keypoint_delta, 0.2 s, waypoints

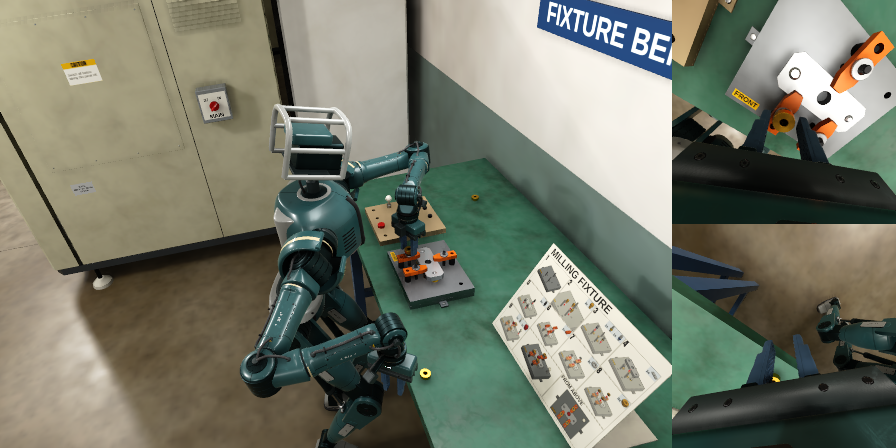R 33 1019 729, -1 100 0, -89 -1 46, 27. L 134 978 1222, 0 100 1, 58 0 -81, 37. Base. Camera 1085, -6 57 82, 99 11 0

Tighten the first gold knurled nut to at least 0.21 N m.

R500500500 L500500500499499501500500501 B500500500
